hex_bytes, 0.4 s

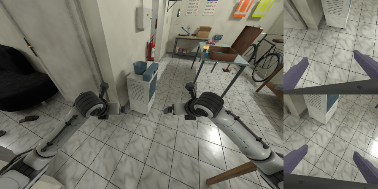R 201 421 347, 0 82 57, 100 0 0, 128. L -159 422 348, 0 83 56, 100 0 0, 128. Base. Head 0 40. Camera 1378, 0 64 77, 100 0 0

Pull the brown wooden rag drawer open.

7FC80B7FB8008008000007FE80B7FE80080080000080B80062D800800
